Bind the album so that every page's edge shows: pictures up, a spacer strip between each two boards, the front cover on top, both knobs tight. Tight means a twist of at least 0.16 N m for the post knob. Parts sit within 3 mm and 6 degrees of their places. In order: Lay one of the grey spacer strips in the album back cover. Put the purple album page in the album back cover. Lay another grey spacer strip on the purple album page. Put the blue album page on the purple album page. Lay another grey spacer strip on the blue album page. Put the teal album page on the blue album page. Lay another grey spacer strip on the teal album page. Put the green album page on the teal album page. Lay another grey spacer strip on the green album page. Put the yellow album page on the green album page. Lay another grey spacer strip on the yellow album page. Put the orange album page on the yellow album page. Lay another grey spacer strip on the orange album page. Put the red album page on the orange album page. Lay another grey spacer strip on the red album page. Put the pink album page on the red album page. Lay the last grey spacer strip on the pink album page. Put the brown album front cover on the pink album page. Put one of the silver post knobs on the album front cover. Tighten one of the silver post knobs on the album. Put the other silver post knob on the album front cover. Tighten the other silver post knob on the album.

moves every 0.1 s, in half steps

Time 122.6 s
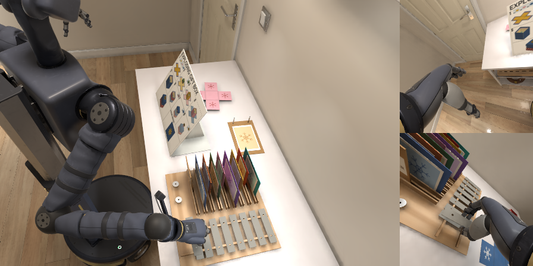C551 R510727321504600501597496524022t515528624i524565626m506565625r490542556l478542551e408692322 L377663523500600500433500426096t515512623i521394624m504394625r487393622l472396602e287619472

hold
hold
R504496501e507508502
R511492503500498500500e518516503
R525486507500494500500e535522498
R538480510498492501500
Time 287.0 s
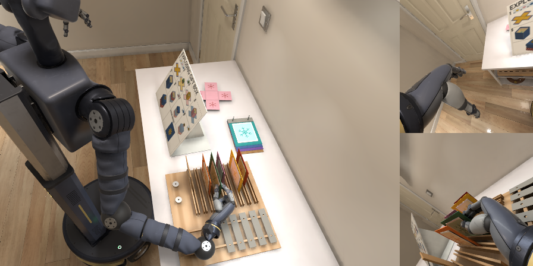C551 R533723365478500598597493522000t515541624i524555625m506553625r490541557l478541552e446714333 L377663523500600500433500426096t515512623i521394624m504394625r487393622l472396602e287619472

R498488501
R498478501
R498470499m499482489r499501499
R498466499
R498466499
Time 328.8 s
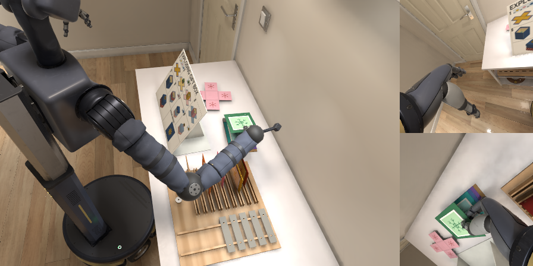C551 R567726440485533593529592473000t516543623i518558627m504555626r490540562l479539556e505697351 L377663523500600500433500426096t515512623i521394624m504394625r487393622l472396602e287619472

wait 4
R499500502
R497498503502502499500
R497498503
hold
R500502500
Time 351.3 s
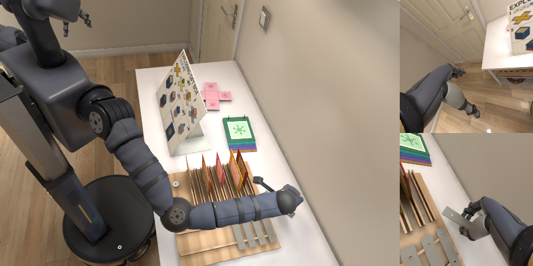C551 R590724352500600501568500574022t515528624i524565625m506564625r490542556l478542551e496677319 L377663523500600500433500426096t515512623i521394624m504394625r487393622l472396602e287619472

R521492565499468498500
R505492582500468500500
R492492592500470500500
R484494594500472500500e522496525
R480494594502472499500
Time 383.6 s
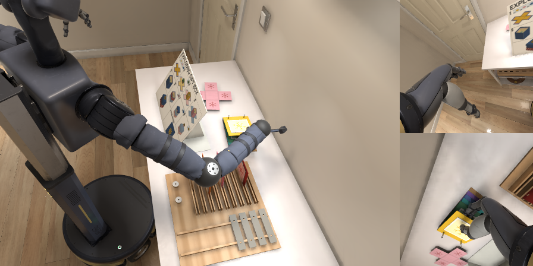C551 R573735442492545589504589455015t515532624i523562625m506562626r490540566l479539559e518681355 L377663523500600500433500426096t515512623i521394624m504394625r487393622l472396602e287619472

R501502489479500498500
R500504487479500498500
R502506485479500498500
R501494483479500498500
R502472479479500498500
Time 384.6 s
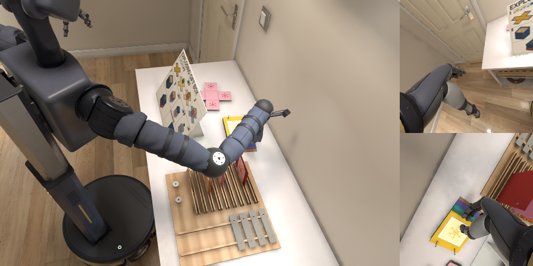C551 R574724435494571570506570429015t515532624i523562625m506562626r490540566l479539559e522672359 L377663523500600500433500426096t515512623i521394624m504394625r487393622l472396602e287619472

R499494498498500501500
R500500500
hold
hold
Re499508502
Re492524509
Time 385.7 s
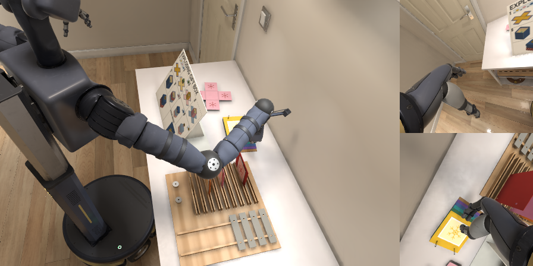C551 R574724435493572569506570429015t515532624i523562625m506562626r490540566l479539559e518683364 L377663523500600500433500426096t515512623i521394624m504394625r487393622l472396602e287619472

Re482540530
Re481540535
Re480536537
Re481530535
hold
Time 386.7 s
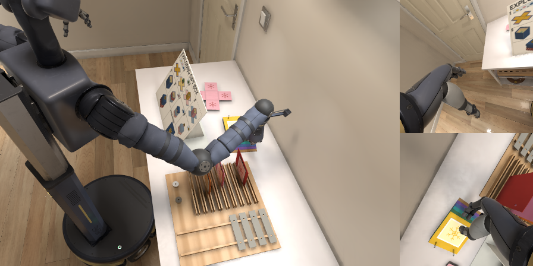C551 R574724433493572569508569428026t515526625i523567625m506568625r490540566l479539559e513693372 L377663523500600500433500426096t515512623i521394624m504394625r487393622l472396602e287619472

R515498454496488495500
R521496436496484493500
R523494422493480492500
R528494412493476490500
R529496408493476490500
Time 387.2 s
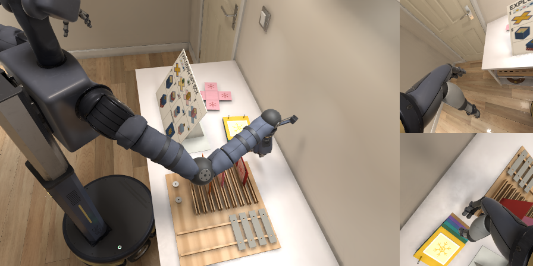C551 R580723415488576563524564427031t515524624i523570625m506570626r490540566l479539559e514689360 L377663523500600500433500426096t515512623i521394624m504394625r487393622l472396602e287619472

R529498408492476488500
R530496410492474488500
R530494412490472488500
R528494412490472488500
R519496417490472486500
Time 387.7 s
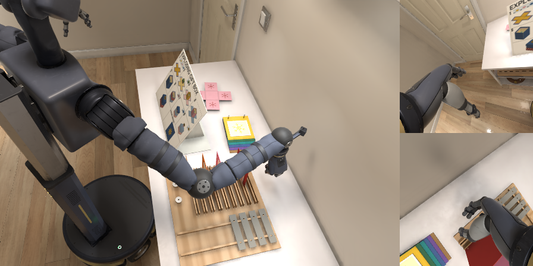C551 R587722391481582553548555432031t515524624i523570625m506570626r490540566l479539559e513683345 L377663523500600500433500426096t515512623i521394624m504394625r487393622l472396602e287619472

R513496423492472486500
R509498431490470486500
R508498435490470486500
R508500435490470486500
R507500433490470486500
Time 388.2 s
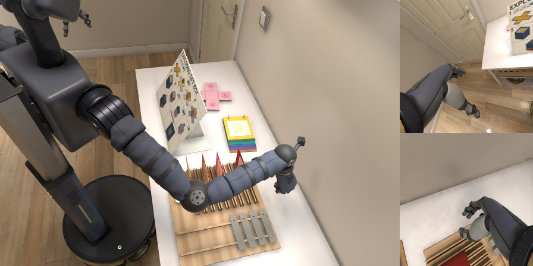C551 R590722371479589540572542444031t515524624i523570625m506570626r490540566l479539559e508678332 L377663523500600500433500426096t515512623i521394624m504394625r487393622l472396602e287619472

R505500434492470486500
R504500436492472486500
R497500440490472488500
R488502447490470488500
R476504455490470486500
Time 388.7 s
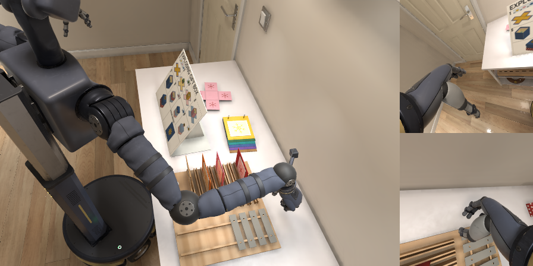C551 R590722354481594527589528464031t515524624i523570625m506570626r490540566l479539559e501677323 L377663523500600500433500426096t515512623i521394624m504394625r487393622l472396602e287619472

R465506460490470486500
R456506465490470486500
R453506468492470486500
R453508468492470488500
R453508468490470488500e438516473
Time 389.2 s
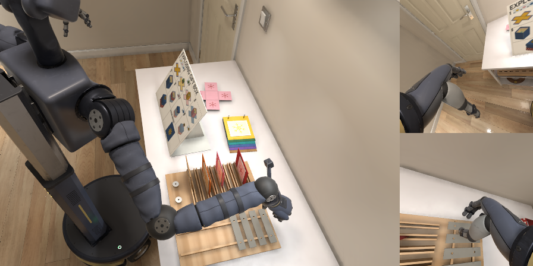C551 R579724344488598514598514489031t515524624i523570625m506570626r490540566l479539559e485684315 L377663523500600500433500426096t515512623i521394624m504394625r487393622l472396602e287619472

R451508469490472488500
R449508469490472488500
R445510468490470488500
R440514468492470488500
R435524469493476490500
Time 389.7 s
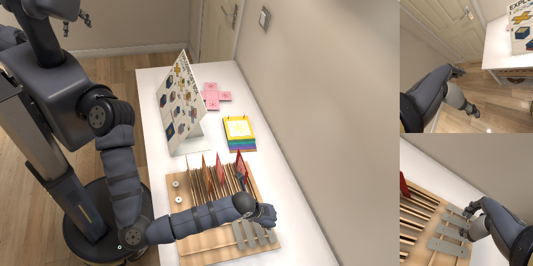C551 R565727335497600503599502515031t515524624i523570625m506570626r490540566l479539559e466688309 L377663523500600500433500426096t515512623i521394624m504394625r487393622l472396602e287619472

R431534472496484493500
R442540482497490497500
R459540489
R474536495
R482530497
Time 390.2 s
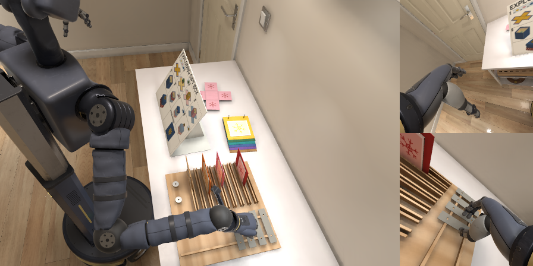C551 R552736331501600500597499523031t515524624i523570625m506570626r490540566l479539559e450692309 L377663523500600500433500426096t515512623i521394624m504394625r487393622l472396602e287619472

R489524499
R492518500
hold
hold
R500500500
hold
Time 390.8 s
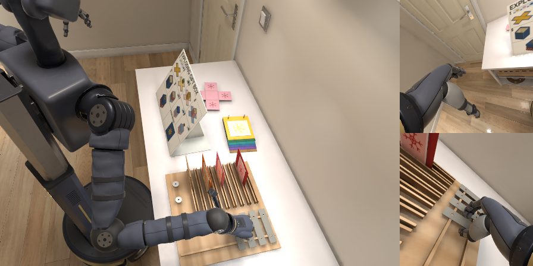C551 R550740330501600500597500523031t515524624i523570625m506570626r490540566l479539559e448693310 L377663523500600500433500426096t515512623i521394624m504394625r487393622l472396602e287619472

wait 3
R501502498
R503504497
R504504499
R502504499
R498504499
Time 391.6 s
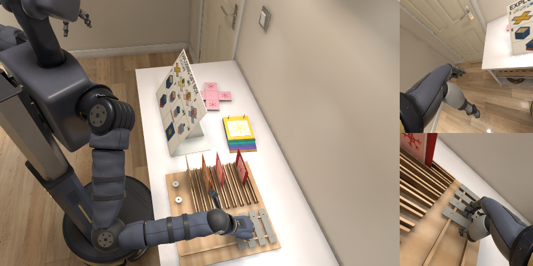C551 R550741330501600500597500523031t515524624i523570625m506570626r490540566l479539559e449693310 L377663523500600500433500426096t515512623i521394624m504394625r487393622l472396602e287619472

R496502499
R493502498
R493500498
R493500498
R494500500
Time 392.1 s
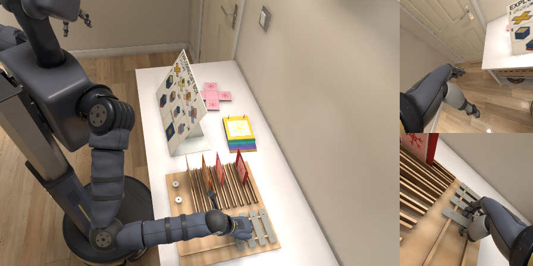C551 R549741330501600500597500523031t515524624i523570625m506570625r490540566l479539559e447693310 L377663523500600500433500426096t515512623i521394624m504394625r487393622l472396602e287619472

R496502501
R500504500
R502506499
hold
hold
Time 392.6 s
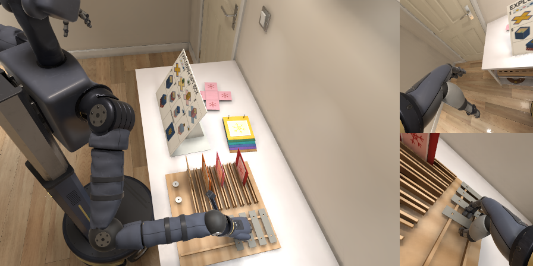C551 R549742330501600500597500523031t515524624i523570625m506570625r490540566l479539559e447693310 L377663523500600500433500426096t515512623i521394624m504394625r487393622l472396602e287619472

R500500500
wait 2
Rt500505500i500495500m500495500
hold
Rt500505500i500495500m500494500
Rt500499500i500494500m500494500
Rt501504499i500498499m500498499
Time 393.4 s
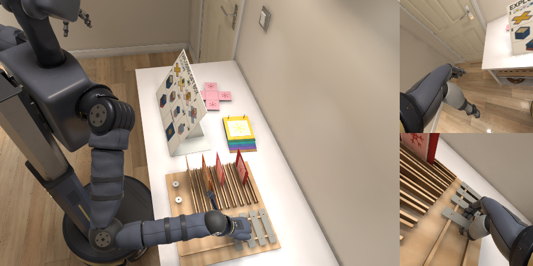C551 R549742330501600500597499523024t515526625i523565626m506565626r490540566l479539559e447693311 L377663523500600500433500426096t515512623i521394624m504394625r487393622l472396602e287619472

Rt501509498i500497499m500498498r500500498l500500498
Rt501512497r500500497
Rt501510498i500496499m500496499r500500497l501500497
Rr500500497
Rr500500497l501501497
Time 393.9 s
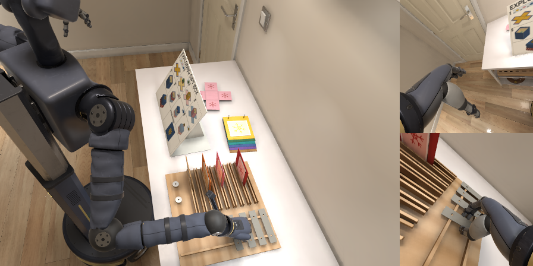C551 R549742330501600500597500523022t515528624i524565626m507565626r490540562l479539556e447693311 L377663523500600500433500426096t515512623i521394624m504394625r487393622l472396602e287619472

Ri499495499m499495498r500500497
hold
Rr500501497l500500498
R501496502
R502490501
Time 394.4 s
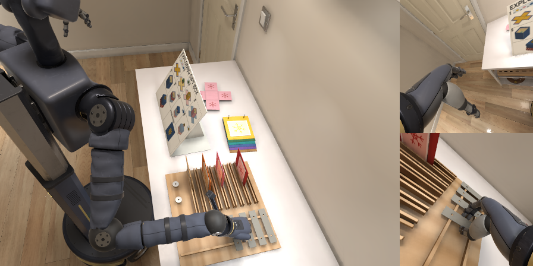C551 R549742330500600500597500523022t515528624i524564626m506564625r491541558l479540553e447693311 L377663523500600500433500426096t515512623i521394624m504394625r487393622l472396602e287619472

R507482502m500496499r499501498l500501499
R511474503
R520468504500498500500
R531468505r500501499l500501499
R547466509500496500500
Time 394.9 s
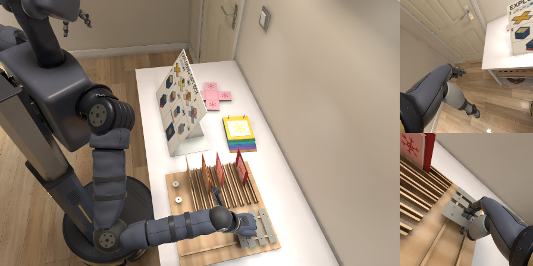C551 R553735331501600500597500524022t515528624i524564626m506565626r490542557l478541552e452691309 L377663523500600500433500426096t515512623i521394624m504394625r487393622l472396602e287619472

R565466514500496500500
R577466519500492500500
R583468526500486500500e588470503
R576472532500478500500
R561480536499470498500
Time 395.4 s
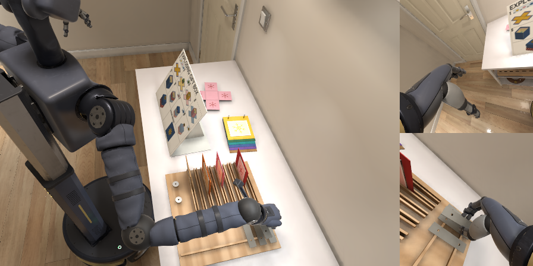C551 R572727336500600500594500535022t515528624i524564626m506565626r490542556l478542551e473685310 L377663523500600500433500426096t515512623i521394624m504394625r487393622l472396602e287619472

R551488537499466498500
R547492538502466499500
R545492539502466499500
R543494539500466500500
R542494542499466498500
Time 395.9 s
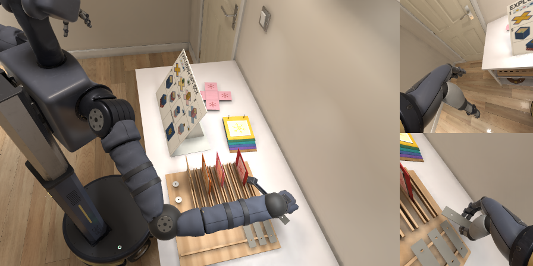C551 R585725347500600500578500562022t515528624i524564626m506565626r490542556l478542551e490678315 L377663523500600500433500426096t515512623i521394624m504394625r487393622l472396602e287619472

R540492544499466498500
R530492554500468500500
R514492569500468500500
R495496583502468499500
R486496594502470499500e523494522
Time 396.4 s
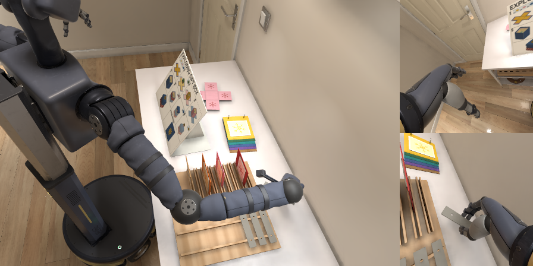C551 R591723363500600500556500583022t515528624i524564626m506565626r490542556l478542551e503673324 L377663523500600500433500426096t515512623i521394624m504394625r487393622l472396602e287619472

R483494597502470499500
R481492597500470500500
R481494599500472500500
R483494599502472499500
R483494597502472499500
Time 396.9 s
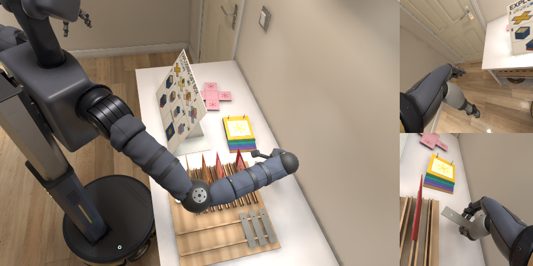C551 R586722389500600500531500595022t515528624i524564626m506565626r490542556l478542551e510675333 L377663523500600500433500426096t515512623i521394624m504394625r487393622l472396602e287619472

R482492595502472499500
R480494596500470500500
R479496598500470500500
R479496598502472499500
R479496598502474499500
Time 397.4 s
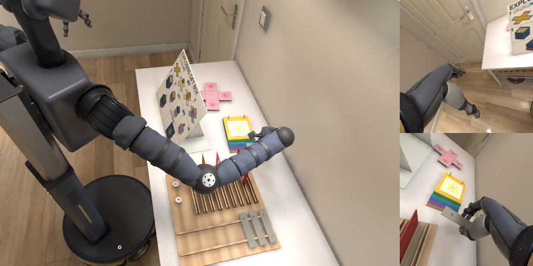C551 R581720415500600501505499600022t515528624i524564626m506565626r490542556l478542551e516680350 L377663523500600500433500426096t515512623i521394624m504394625r487393622l472396602e287619472

R478498596500476500500
R476500595500482500500
R472506594500488500500
R467512593
R465518592502498499500
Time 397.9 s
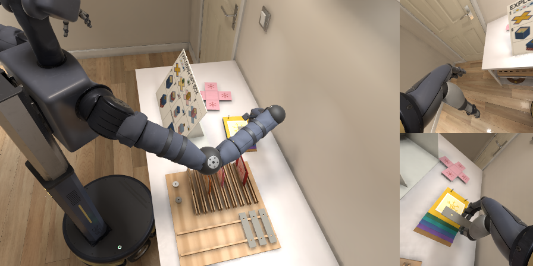C551 R574721441500600500490500599022t515528624i524564626m506565626r490542556l478542551e519683368 L377663523500600500433500426096t515512623i521394624m504394625r487393622l472396602e287619472

R466522589
R467524587
R470520582
R474520573
R477524557
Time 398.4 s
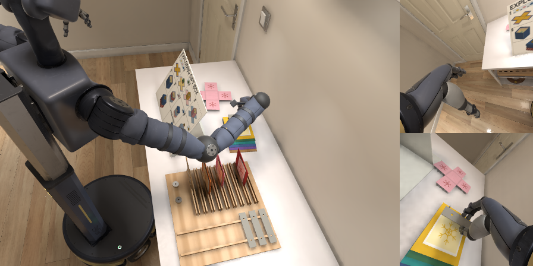C551 R566727463500600501489499599022t515528624i524564626m506565626r490542556l478542551e517686383 L377663523500600500433500426096t515512623i521394624m504394625r487393622l472396602e287619472

R483526542
R488528531
R494524521
R497518511
R499510504
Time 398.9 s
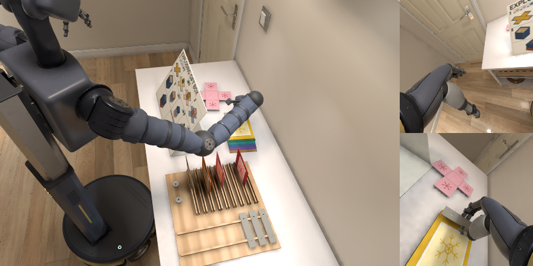C551 R563734471500600501490499599022t515528624i524564626m506565626r490542556l478542551e515688389 L377663523500600500433500426096t515512623i521394624m504394625r487393622l472396602e287619472

R499504502t500509498r500501500
hold
hold
hold
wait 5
R499500498
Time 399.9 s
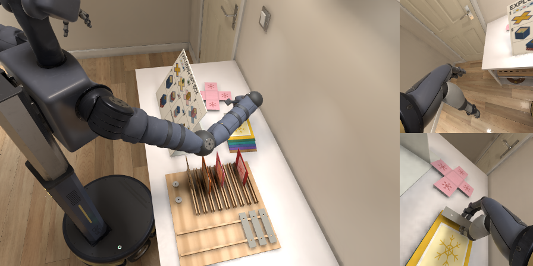C551 R563734472500600501490499599022t515528624i524564626m506565626r490543556l478542551e515688390 L377663523500600500433500426096t515512623i521394624m504394625r487393622l472396602e287619472

R501500496
hold
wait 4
R498500501
R498502501
hold
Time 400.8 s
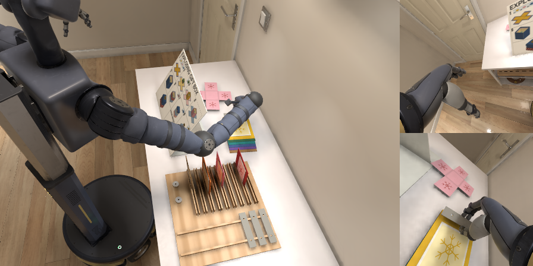C551 R563734471500600501490499599022t515528624i524564626m506565626r490543556l478542551e515689389 L377663523500600500433500426096t515512623i521394624m504394625r487393622l472396602e287619472

hold
hold
R498502501
R498504501
R499504498
R499504498
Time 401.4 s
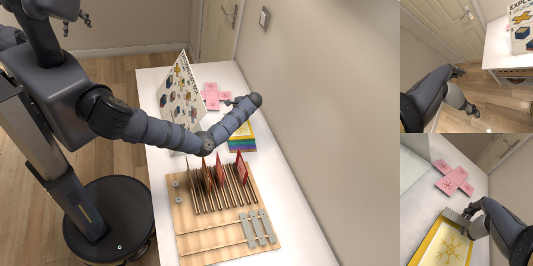C551 R562735471500600501490499599022t514528624i524564626m506565626r490543556l478542551e515689389 L377663523500600500433500426096t515512623i521394624m504394625r487393622l472396602e287619472

R500506500
R500506500
R500506500
R500506500
R500504500
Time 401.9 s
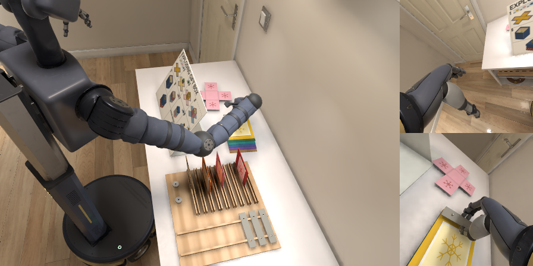C551 R562737471500600501490499599022t514528624i524564626m506565626r490543556l478542551e515689389 L377663523500600500433500426096t515512623i521394624m504394625r487393622l472396602e287619472

R500504500
Rt502508498i499495498
hold
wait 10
R500504500
R500506500
